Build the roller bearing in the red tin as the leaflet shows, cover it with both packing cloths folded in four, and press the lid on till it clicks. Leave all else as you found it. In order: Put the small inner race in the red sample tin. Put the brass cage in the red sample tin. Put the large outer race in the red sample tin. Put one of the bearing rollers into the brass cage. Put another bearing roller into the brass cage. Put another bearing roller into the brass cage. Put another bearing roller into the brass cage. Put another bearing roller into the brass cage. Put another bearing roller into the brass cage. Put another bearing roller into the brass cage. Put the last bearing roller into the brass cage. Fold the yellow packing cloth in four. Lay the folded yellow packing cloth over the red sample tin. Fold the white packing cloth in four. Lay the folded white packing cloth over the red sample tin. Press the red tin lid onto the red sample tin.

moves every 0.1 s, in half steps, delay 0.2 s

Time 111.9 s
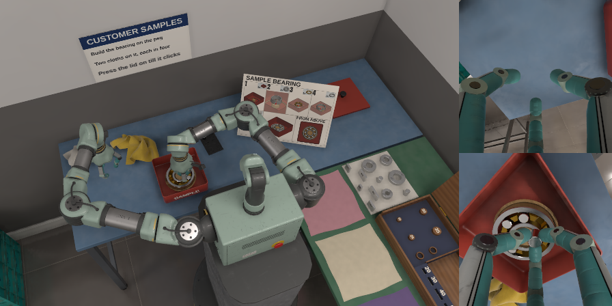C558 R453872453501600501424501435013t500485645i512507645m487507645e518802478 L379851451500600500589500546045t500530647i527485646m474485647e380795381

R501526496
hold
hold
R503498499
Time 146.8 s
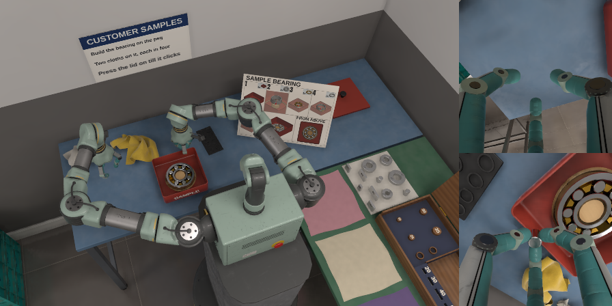C558 R451867483500600501424501435013t500485645i512507645m487507645e520798479 L379851451500600500589500546045t500530647i527485646m474485647e380795381

R459498404
R460500406
R467514422
R476530438
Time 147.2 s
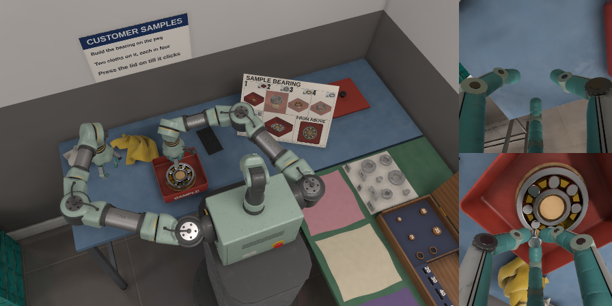C558 R443868467500600501424501435013t500485645i512507645m487507645e512798473 L379851451500600500589500546045t500530647i527485646m474485647e380795381

R486542463
R496544482
R500536494e493536495
R503526497e496532499
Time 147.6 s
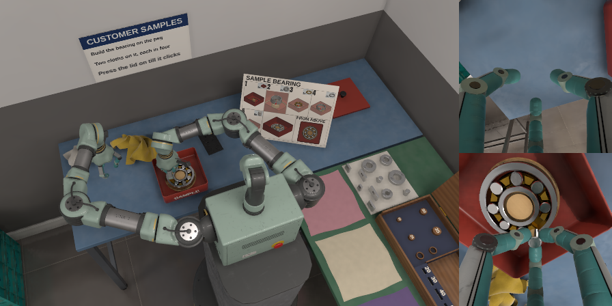C558 R439873457500600501424501435013t500485645i512507645m487507645e507803469 L379851451500600500589500546045t500530647i527485646m474485647e380795381

Rm508494495
hold
hold
hold
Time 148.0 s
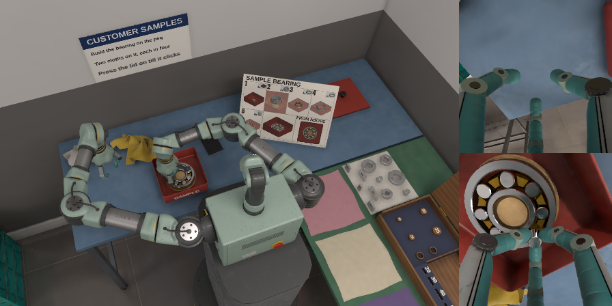C558 R439877457500600501424501435013t500485645i512507645m487507645e507806470 L379850451500600500589501546045t500530647i527485646m474485647e380795381

hold
hold
hold
R502496501
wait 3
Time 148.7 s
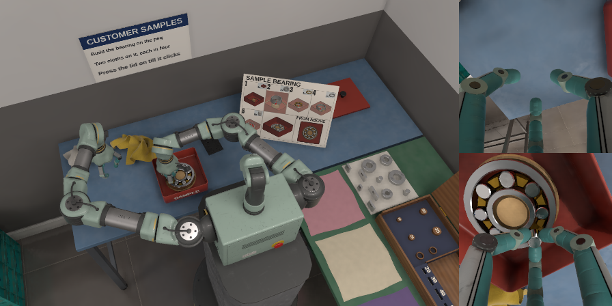C558 R439877457500600501424501435013t500485645i512507645m487507645e507806470 L379851451500600500589500546045t500530647i527485646m474485647e380795381

R503498499
R504498500
R504500500
R504502500
R504504500
R504506500
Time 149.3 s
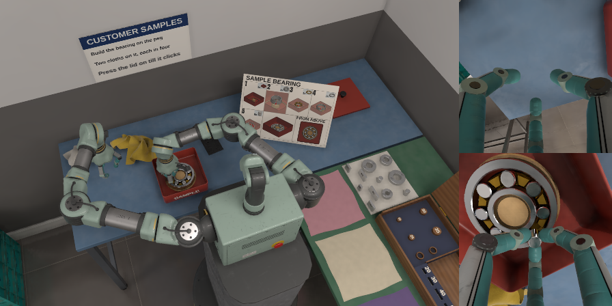C558 R439878457500600501424501435013t500485645i512507645m487507645e507806470 L379851451500600500589500546045t500530647i527485646m474485647e380795381

R503506499
R503506499
R503506499
Ri493495496m508496496
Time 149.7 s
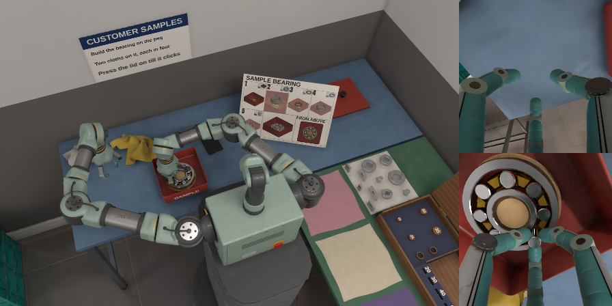C558 R439879457500600501424501435013t500485645i512507645m487507645e507808470 L379851451500600500589501546045t500530647i527485646m474485647e380795381

R505504498
hold
hold
R503498499
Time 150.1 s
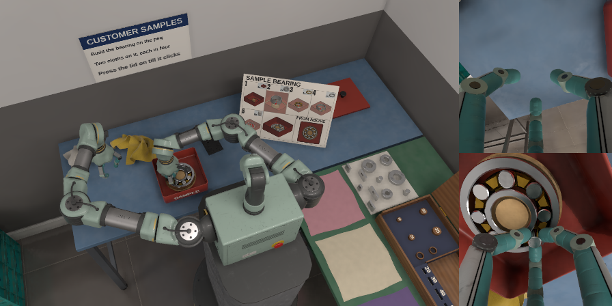C558 R439880457500600501424501435013t500485645i512507645m487507645e507808470 L379851451500600500589500546045t500530647i527485646m474485647e380795381

hold
hold
Rt500505498i494496497m506496497
Rt500502499i498499499m502499499
Rt500499500i501500500m499500500
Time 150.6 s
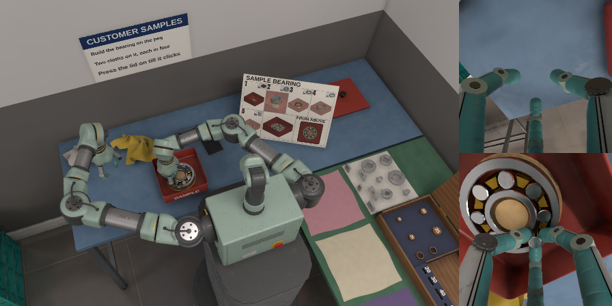C558 R439880457500600501424501435013t500485645i512507645m487507645e507808470 L379851451500600500589500546045t500530647i527485646m474485647e380795381

Rt500498500i502501500m498501500
Rt500496500i503501500m497502500
Rt500496500i503502500m497502500
Rt500496500
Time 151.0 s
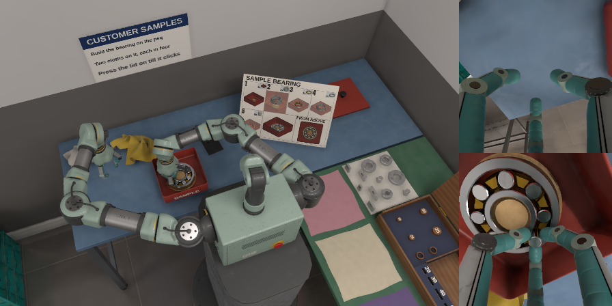C558 R439880457500600501424501435017t500483645i514508646m486508645e507808470 L379851451500600500589500546045t500530647i527485646m474485647e380795381

Rt500499500m498501500
hold
R503496499
R503494499i502502500
R503488499t500499500
R503484499t500497500i504503500m498501500
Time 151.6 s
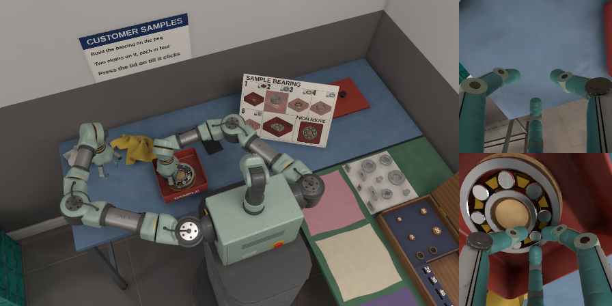C558 R439880457500600501424501435022t500480645i516509645m483510645e507808470 L379851451500600500589501546045t500530647i527485646m474485647e380795381

R505474498t500496501i504502501m497502501
R507464498t500494501i506503501m494503501
R515450499t500492501i507504501m492504501
R527442502t500495501i504503501m495503501
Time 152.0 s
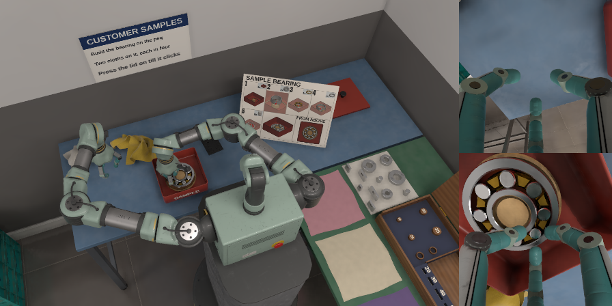C558 R439878457500600501424501435029t500477646i520512646m481511646e507806470 L379851451500600500589500546045t500530647i527485646m474485647e380795381

R546442502t500489500i510506500m490506500
R561448501t500496500i504502500m496502500
R569456504t500490500i510505500m491506500
R567462503t500497500i503502500m497502500
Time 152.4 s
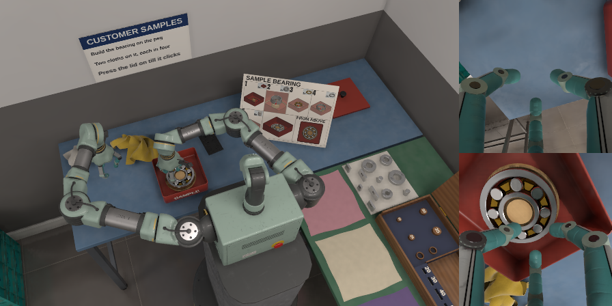C558 R442870457500600501424501435045t500469647i526515647m474515646e511801472 L379851451500600500589500546045t500530647i527485646m474485647e380795381

R558468504t500489500i510506500m490506500
R548472503t500497500i503502500m496502500
R536480501t500490500i509505500m491505500
R526484499t500485500i514508500m486508500
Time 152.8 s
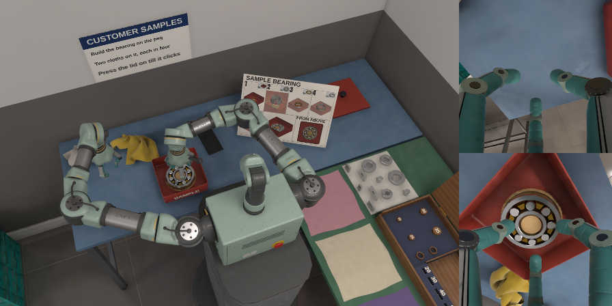C558 R453864458500600501424500435062t500460647i534520647m466520646e520796479 L379851451500600500589501546045t500530647i527485646m474485647e380795381

Rt500480500i518510500m482510500
hold
Rm493504500
hold
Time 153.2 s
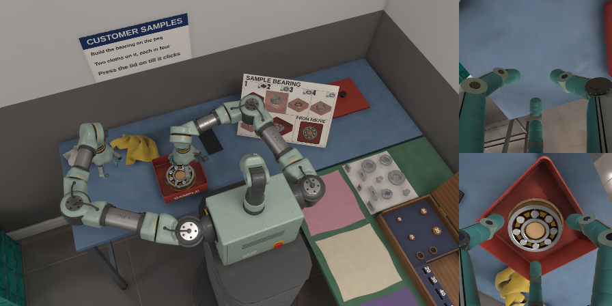C558 R457861459500600501424501435102t500441647i551529647m449529647e524794481 L379851451500600500589500546045t500530647i527485646m474485647e380795381

hold
hold
R506496502500498500500t500501500i499500500m501500500 L509498499
R509496503500496500500t500504500i497498500m503498500 L517498500
R517496511500494500500t500505500i496498500m504498500 L531500503500498500500
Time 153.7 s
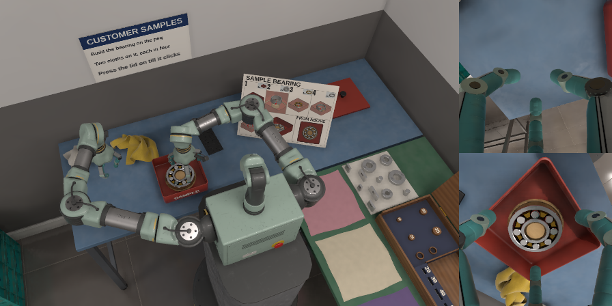C558 R457861459500600501424501435111t500437647i555532647m445532647e524794481 L379851451500600500589500546045t500530647i527485646m474485647e380795381

R524496515500492500500t500503500i498499500m502499500 L544502503500496500500
R531494524500488500500t500502500i496498500m504498500 L562506506500494500500
R538492529500484500500t500506500i493496500m507496500 L576508507500494500500i499501500m501500500
R546492536500480500500t500509500i491495500m509495500 L590510510500494500500
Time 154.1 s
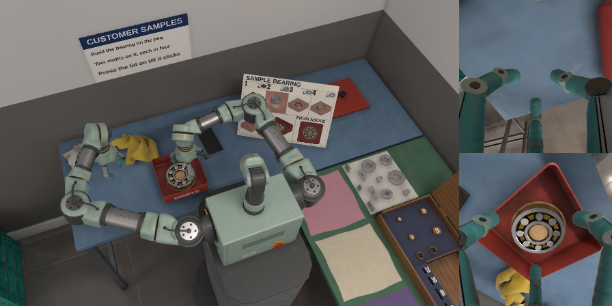C558 R460861461500600501427501431103t500441647i552530647m448530647e527793483 L385852452500600500588501547045t500530647i527485646m474485647e380796382

R553494541500478500500t500502500i496498500m504498500 L601510510500494500500
R557494547500474500500t500498500i498499500m502499500 L605510511500492500500
R562492551500472500500t500505500i493496500m507496500 L607512512501492498500t500499500
R562490551500472500500t500509500i490494500m510494500 L606512514501492498500
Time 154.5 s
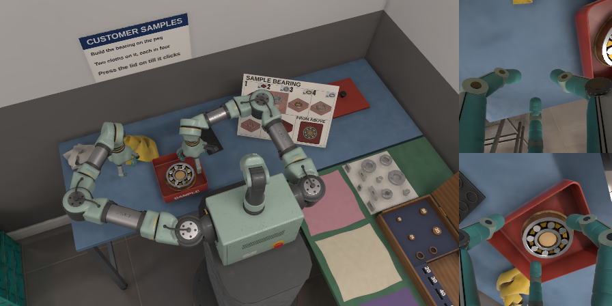C558 R468860468500600501436501423089t500446647i545526647m455526647e536792487 L400854454499600499586501551044t500530647i526485646m475485647e381797387

R561490548500474500500t500511500i490494500m510494500 L607512512501492498500
R555492542500478500500t500512500i490494500m510494500 L600510512500492500500
R548494537500480500500t500512500i490494500m510494500 L590512510500492500500
R540496530500484500500t500512500i495497500m505497500 L576508509
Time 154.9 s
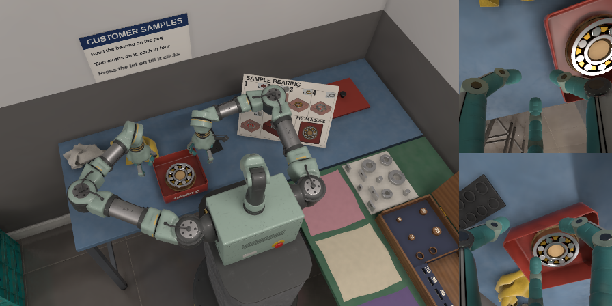C558 R478859477500600501449500414065t500458647i534520647m466520647e547790490 L418856456500600500584501555043t500529647i526485646m475485647e383798395

R531496524500486500500t500506500i495497500m505497500 L562508506501496498500
R522494517t500505500i496498500m504498500 L546504502501496498500
R515494512501494498500t500503499i495497499m506497499 L532500501
Rt500502500i498499500m502499500
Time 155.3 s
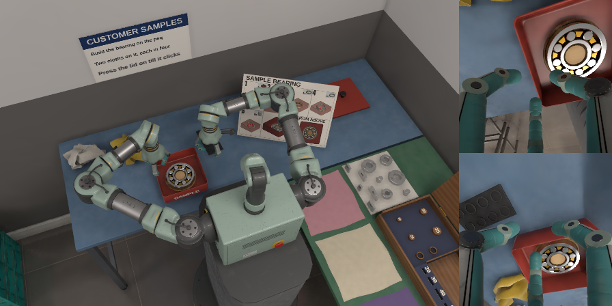C558 R483858481500600500457500410046t500469647i527516647m473516647e553789491 L429858458500600500582500557043t500529647i526485646m475485647e386799402

Rt500501500 L509498499
R504498500
Rm499500500
hold
hold
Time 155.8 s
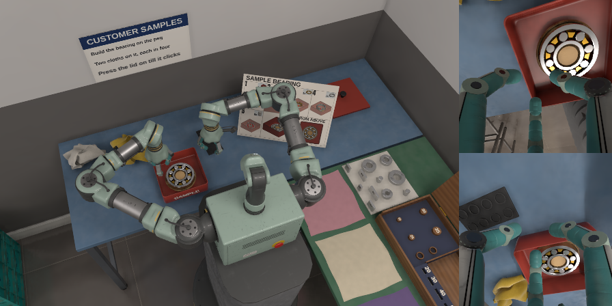C558 R484858482501600501458501409042t500471647i525514647m475514647e553788491 L431858458500600500582500558043t500529647i526485646m475485647e386800404

B500500498
B499500494
B499501487
B498501480
B498501472
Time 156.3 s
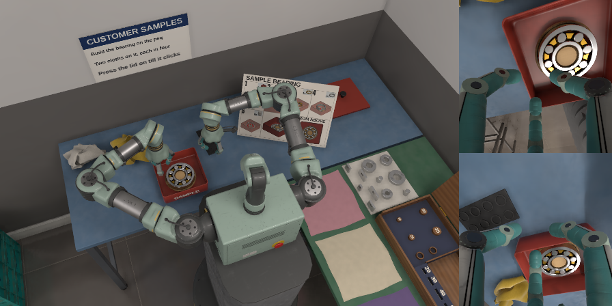C558 R485858483501600501457501410042t500471647i525514647m475514647e554788491 L431858459500600500582500557043t500529647i526485646m475485647e387800404

B497501465
B496502458
B495503451
B495503445
